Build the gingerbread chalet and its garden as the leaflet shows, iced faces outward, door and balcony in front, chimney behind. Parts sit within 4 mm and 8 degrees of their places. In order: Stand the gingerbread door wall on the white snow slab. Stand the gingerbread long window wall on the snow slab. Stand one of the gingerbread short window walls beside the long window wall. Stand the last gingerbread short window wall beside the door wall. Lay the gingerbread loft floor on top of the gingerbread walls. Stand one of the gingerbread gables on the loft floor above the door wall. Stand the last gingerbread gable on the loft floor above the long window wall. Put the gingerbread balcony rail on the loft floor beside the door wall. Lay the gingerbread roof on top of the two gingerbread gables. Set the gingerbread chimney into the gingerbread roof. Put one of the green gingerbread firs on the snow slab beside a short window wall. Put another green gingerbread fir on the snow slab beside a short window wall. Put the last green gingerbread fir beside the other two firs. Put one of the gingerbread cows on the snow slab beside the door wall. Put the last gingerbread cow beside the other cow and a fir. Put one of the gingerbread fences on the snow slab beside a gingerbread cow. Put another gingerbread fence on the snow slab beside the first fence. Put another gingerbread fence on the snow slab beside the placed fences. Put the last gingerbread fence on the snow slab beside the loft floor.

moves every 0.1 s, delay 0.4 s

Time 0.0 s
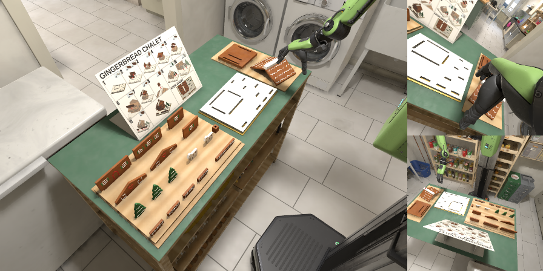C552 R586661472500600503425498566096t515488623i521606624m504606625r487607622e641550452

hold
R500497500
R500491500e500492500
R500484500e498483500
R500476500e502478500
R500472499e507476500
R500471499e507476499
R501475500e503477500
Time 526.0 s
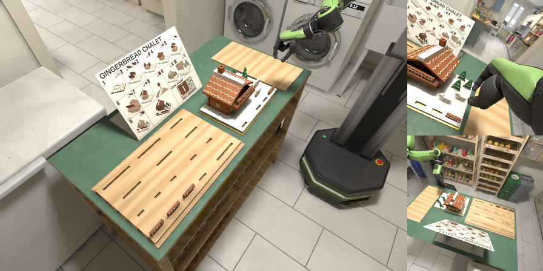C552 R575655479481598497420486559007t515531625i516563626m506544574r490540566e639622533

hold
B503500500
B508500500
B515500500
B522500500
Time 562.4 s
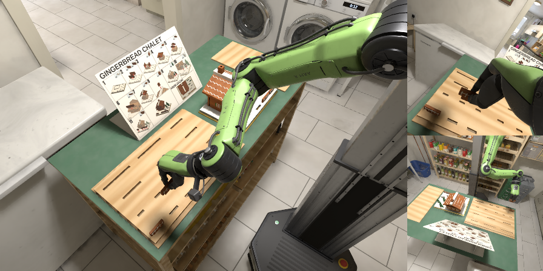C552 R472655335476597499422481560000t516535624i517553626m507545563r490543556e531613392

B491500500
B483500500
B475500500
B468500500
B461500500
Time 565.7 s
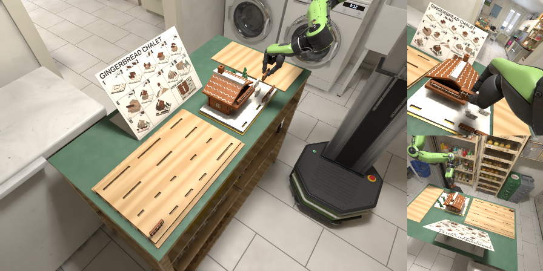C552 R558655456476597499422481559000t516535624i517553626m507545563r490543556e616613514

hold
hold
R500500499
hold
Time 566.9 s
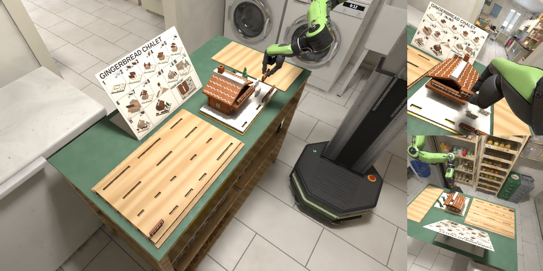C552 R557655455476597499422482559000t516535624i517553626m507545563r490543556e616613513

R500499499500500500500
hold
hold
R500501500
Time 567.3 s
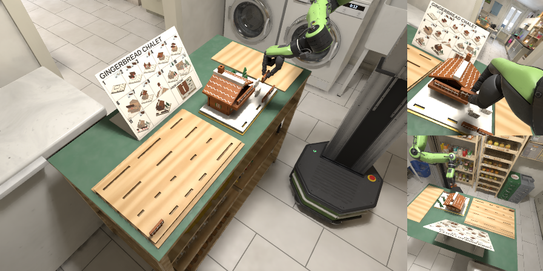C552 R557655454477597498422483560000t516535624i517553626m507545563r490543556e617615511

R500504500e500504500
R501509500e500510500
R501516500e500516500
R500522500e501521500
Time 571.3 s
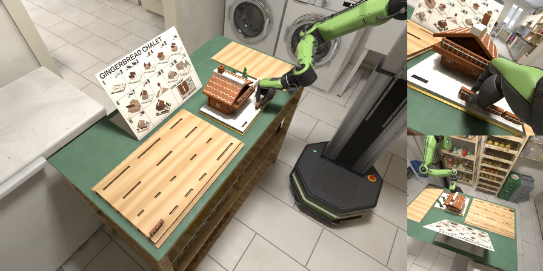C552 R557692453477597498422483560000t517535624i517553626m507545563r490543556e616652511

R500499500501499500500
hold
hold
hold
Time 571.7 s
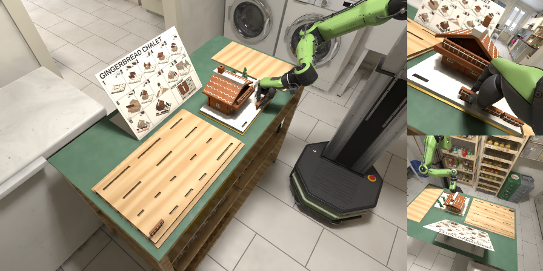C552 R557692453477597499420482558000t517535624i517553626m507545563r490543556e616651511

hold
R500501500
R500502500
R501503500e500503500
R501503500e500505500
R500504500t500510497e500505500
R500504500e500504500
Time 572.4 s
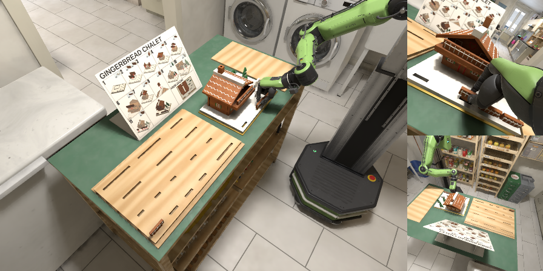C552 R557692453477597500420482557000t517535624i517553626m507545563r490543556e616651512

R500504500e500504500
R500504500e500504500
R500504500e500505500
R501504500e500505500
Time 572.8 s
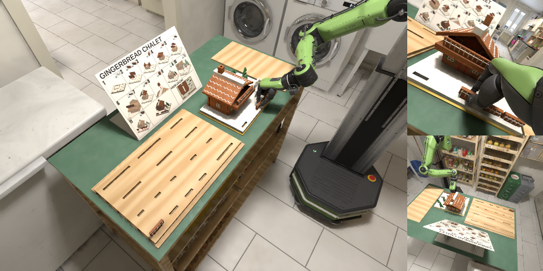C552 R557693454477597500420482557000t517535624i517553626m507545563r490543556e616653512

R501504500
R500503500
R500503500
R500499500
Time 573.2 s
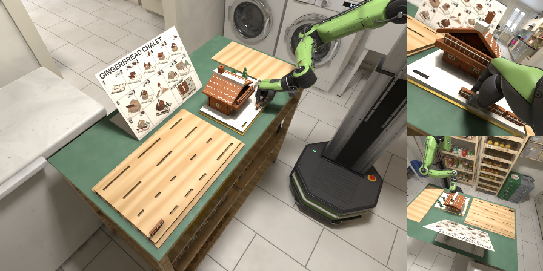C552 R557695454477597500420481557000t516535624i517553626m507545563r490543556e616655512

R500499500
R500500500
hold
hold
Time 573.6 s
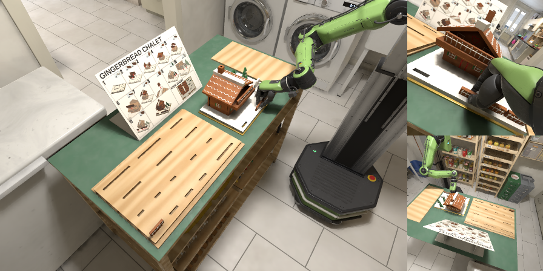C552 R557696453477597500420482557000t516535624i517553626m507545563r490543556e616655512

Rt501505499i501495498
Rt499500500i500499500
Rt500499500i500501500
Rt500497500i500503500
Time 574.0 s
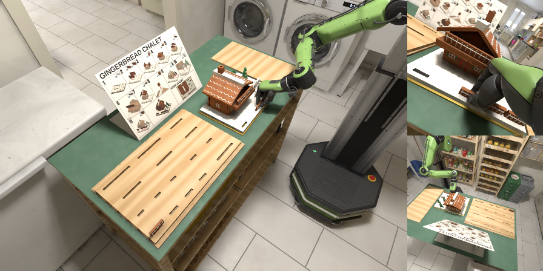C552 R557696453477597500420482557000t516535624i517553626m507545563r490543556e616655512

Rt500496500i500503500
Rt500495500i499509499m500499503r500499502
Rt499497500i498507499m500497504r500499505
Rt499501500m500500505r500497506
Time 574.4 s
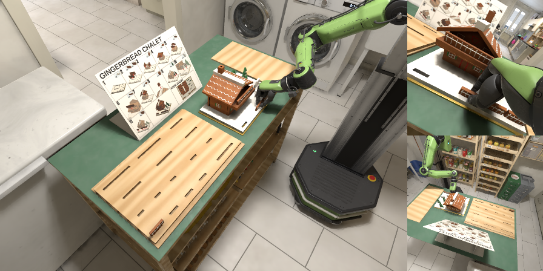C552 R557696453477597500420482557001t516534624i517554626m507545563r490543556e616655512

Ri499501500m500500503r500498506
Rm499502505r500499505
Rm499500506
hold
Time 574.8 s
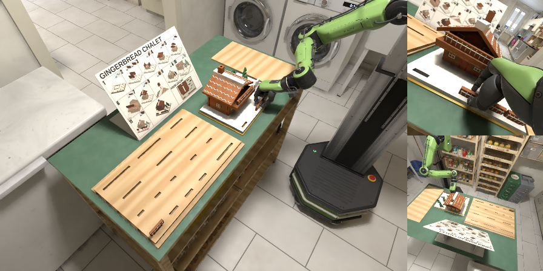C552 R557696454477597500420482557008t516529624i516561625m507544565r490542558e616655512

Rm500499503r500500501
hold
Rm500500501
R500498500
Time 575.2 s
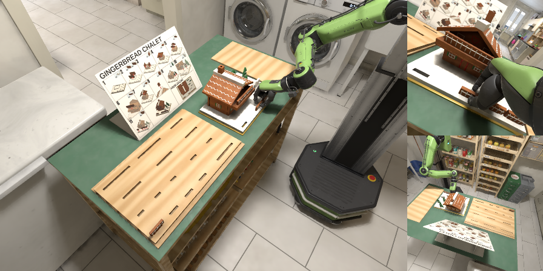C552 R557696454477597500420482557007t515531624i515562625m506544571r490540565e616655512

R500494500e500494500
R500488500e500488500
R500482500e500482500
R500477500e499478500
R500472500e498476500
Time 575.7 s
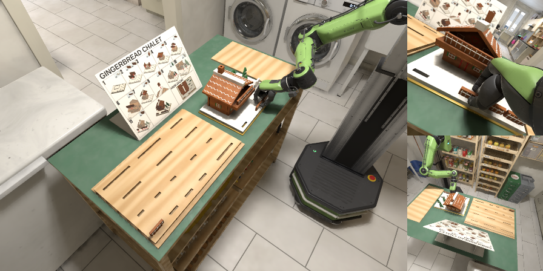C552 R557695454477597500420481557007t515531624i515562625m506543574r490540566e616655512

R500473500e499476500
R500475500e499477500
R500477500e500477501
R500476501e500477501
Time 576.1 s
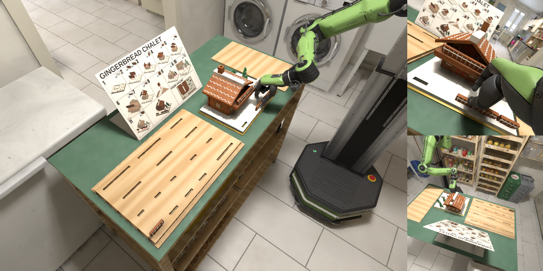C552 R557687453477597500420481557007t515531624i515562625m506544574r490540566e616648512

R500477501e500477501
R500477500e500477500
R500477500e500478500
R500477500e500477500
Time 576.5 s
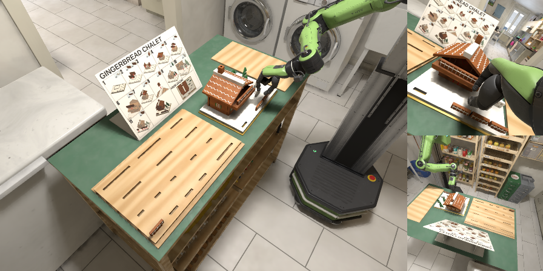C552 R557676453477597500420481557007t515531624i515562625m506544574r490540566e616638511

R500476500e500477501
R500477501e500477501
R500479501e501478501
R500483500e502479501
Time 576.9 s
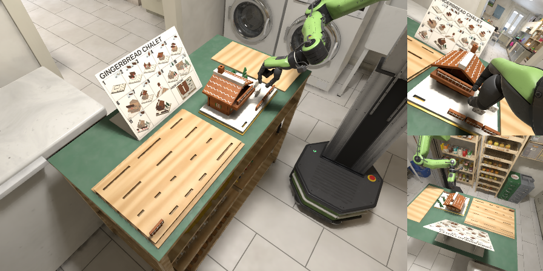C552 R557666453477597500420481557007t515531624i515562625m506544574r490540566e616628512

R500489500e501487500
hold
hold
hold
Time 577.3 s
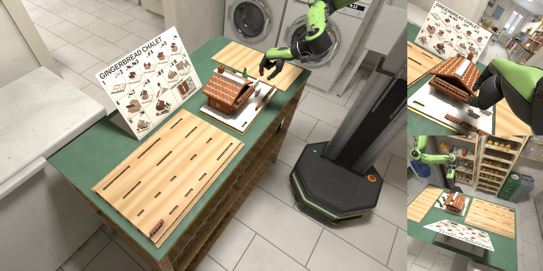C552 R557657453477597500420481557007t515531624i515562625m506544574r490540566e616618512

hold
hold
B504500500
B510500500
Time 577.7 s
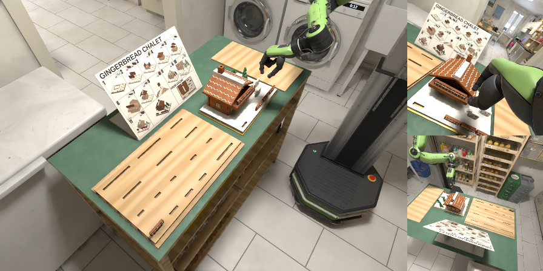C552 R557655454477597500420481557007t515531624i515562625m506544574r490540566e616615512

B517500500
B524500500
B531500500
B537500500
R500500499 B543500500
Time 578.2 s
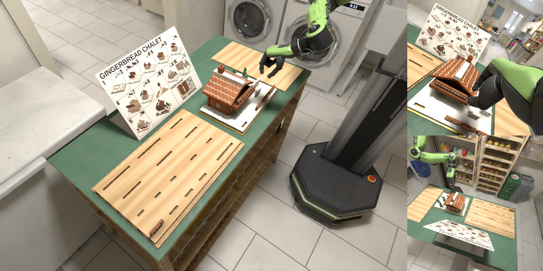C552 R556655453477597500420481557007t515531624i515562625m506544574r490540566e615615510

B549500500
B554500501
B558500501
B562500500
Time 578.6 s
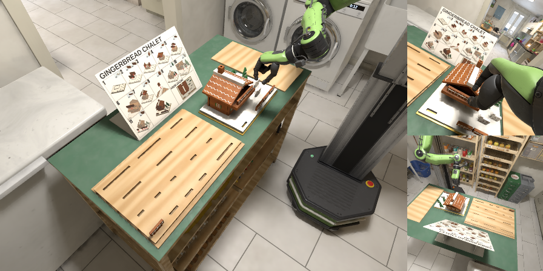C552 R549655442477597500420481557007t515531624i515562625m506544574r490540566e608615500

B565500500
B568500500
B571500501
B573500501
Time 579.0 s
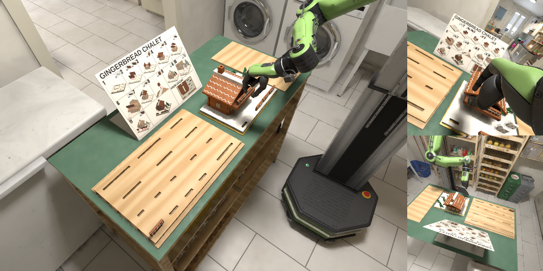C552 R536655423477597500420481557007t515531624i515562625m506544574r490540566e595615481

B574500501
B574500500
B573500500
B572500500
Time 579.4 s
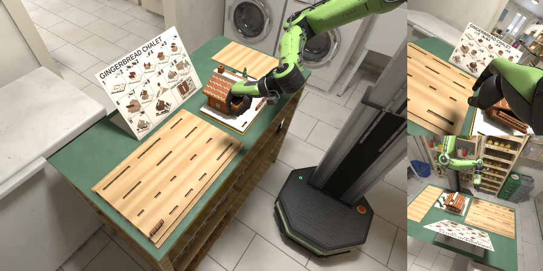C552 R519655399477597500420481557007t515531624i515562625m506544574r490540566e578615457

B571500500
B569500500
B565500501
B562500501
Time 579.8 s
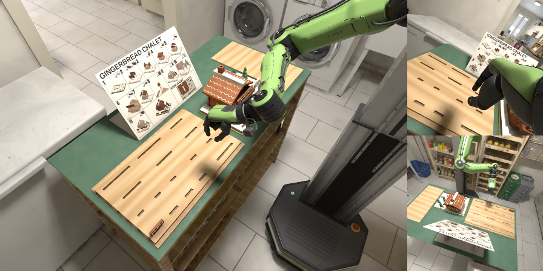C552 R501655373477597500420481557007t515531624i515562625m506544574r490540566e560615431

B558500500
B553500500
B548500500
B542500500
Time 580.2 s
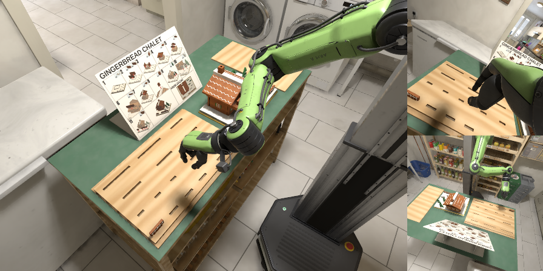C552 R484655348477597500420481557007t515531624i515562625m506544574r490540566e543615407

B536500500
B530500500
B524500500
B517500500
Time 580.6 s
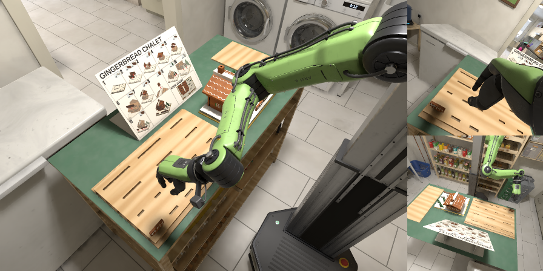C552 R471655329477597500420481557007t515531624i515562625m506544574r490540566e530615388

B510500500
hold
hold
R500500502t500498500i500502500
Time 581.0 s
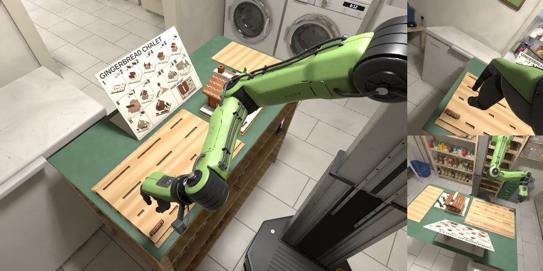C552 R463655318477597500420481557007t515531624i515562625m506544574r490540566e522615377

R497502502500501500500t500495500i500506500
R494504503499503501500
R493504503499503501500
R494503503499502501500
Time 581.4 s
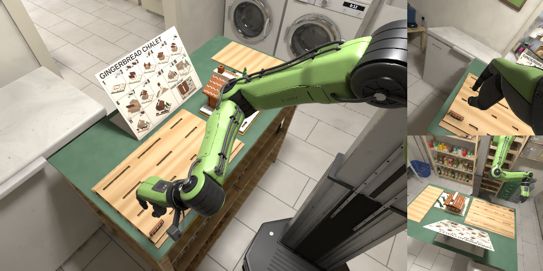C552 R462655316477597500420481557007t515531624i515562625m506544574r490540566e521615374

R496502503
R498501502500501500500
hold
hold
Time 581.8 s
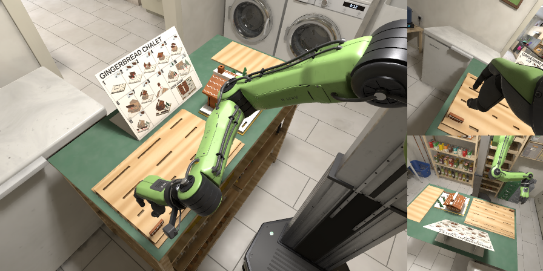C552 R460656317477597500422481559014t515526624i515568625m506544574r490540566e520615375

hold
hold
R500503500e500503500
R500509500e500509500
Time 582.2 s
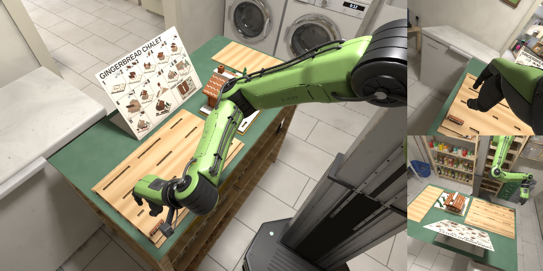C552 R459657318476597500423481560014t515526624i515568625m506544574r490540566e520615374

R500516500e500516500
R500521499e501520500
R500526499e502523500
R500526499e501523500
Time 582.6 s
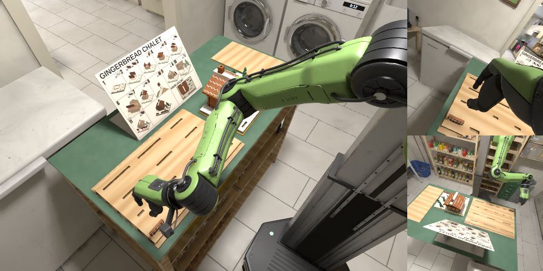C552 R459658318476597500423481560015t515526624i515568625m506544574r490540566e520615374

R501524500e501523500
R501523499e501522500
R501523499e500522500
R500523499e500522500
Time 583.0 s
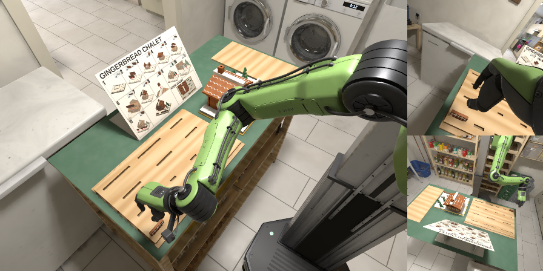C552 R458668318477597499422482560015t515526624i515568625m506544574r490540566e521623374

R500523499e500522500
R500523499e500522500
R500522499e500522500
R500522500e500522500
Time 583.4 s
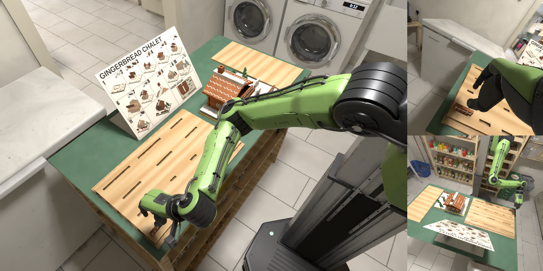C552 R459678318477597499422482560015t515526624i515568625m506544574r490540566e521633374

R501522500e500522501
R501519500e499521500
R500513499e498516500
Re499508500
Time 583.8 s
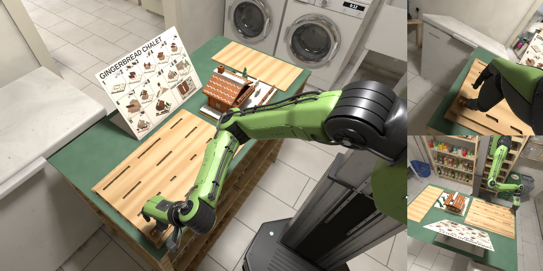C552 R458688318477597499422482560015t515526624i515568625m506544574r490540566e521643374

R500501500
hold
hold
hold
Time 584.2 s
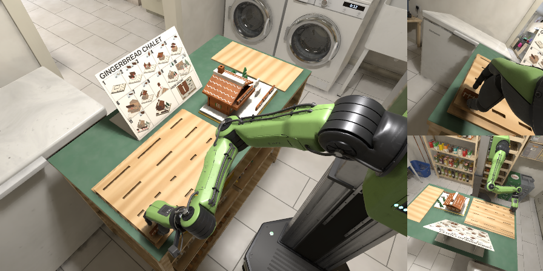C552 R459695318476597500422481560015t515526624i515568625m506544574r490540566e520652374

R501500501
R501500501500500501500
R502500502
R502500502
R502500502
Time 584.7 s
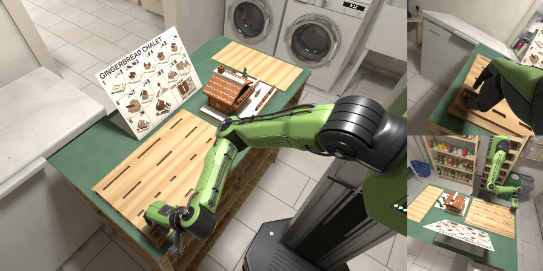C552 R459695318476597500423481560015t515526624i515568625m506544574r490540566e520652374

R502500502
hold
hold
hold
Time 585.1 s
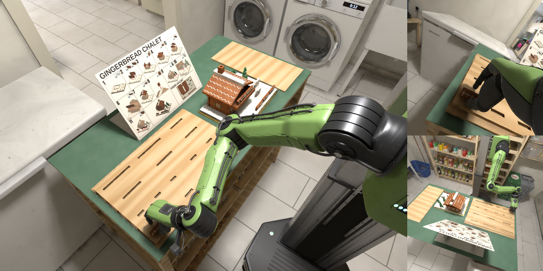C552 R459695319475597500423481560015t515526624i515568625m506544574r490540566e520652375

Rt500505500i500495500
hold
Ri500495500
Rt500504500i500495500
Ri500495500
Rt500504500i500495500
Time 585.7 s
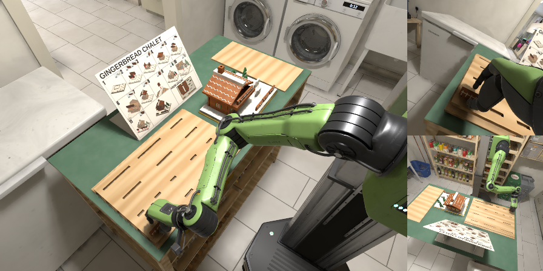C552 R460695319475597500423480560013t515527624i515567625m506544574r490540566e520651376

Rt500504500i501494500
Rt500504500i501494500
Rt500504500i501494500
Rt500502499i500497499
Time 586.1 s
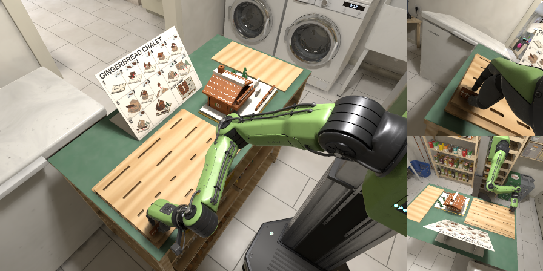C552 R460695319475597500423480560004t515533624i516560626m506544574r490540566e520651376

Rt500506498i501493497m500500498r500501499
Rt501510496i502489495m500500497r500500497
Rt501512496i501493496m500500497
Rm500500497r500500497
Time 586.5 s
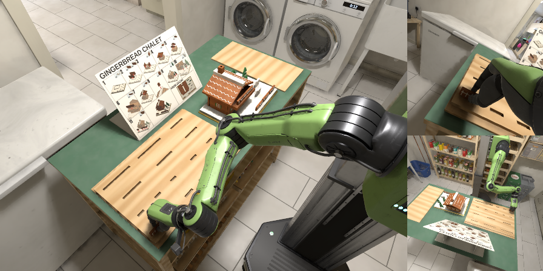C552 R460695319475597500423480560000t515536625i516556627m506544574r490540566e520651376

Rt501510497m500500497r500500497
Rt501508498i502491497m500500497
Rm500500497r500500497
hold
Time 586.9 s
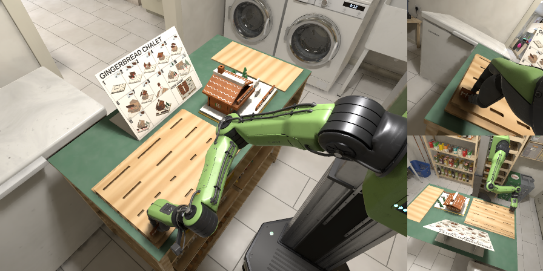C552 R460695319475597500423481560000t515536624i516554626m506544572r490540563e520651376

Rm500500497r500501497
hold
Rm500500497r500501498
hold
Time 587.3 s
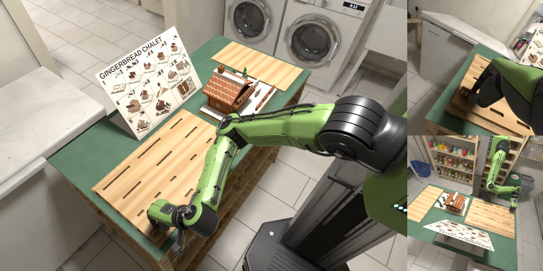C552 R460695319475597500423481560000t515537624i517555626m506544568r490540560e520651376

hold
R499498500m500501498r500501499
R499494500e499495500
R500487500e500488500
R500481500e500481500
R500476500e499477501
